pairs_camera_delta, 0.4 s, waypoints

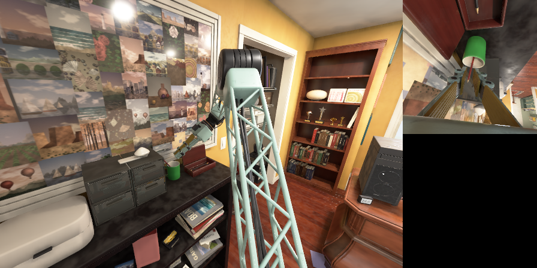R -144 122 904, -72 69 -6, 39 33 -86, 20. Camera 545, 0 -95 -30

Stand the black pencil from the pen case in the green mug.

position x=+57 y=+3 z=+35 rotation rx=+16.8 ry=+0.1 rz=-24.6
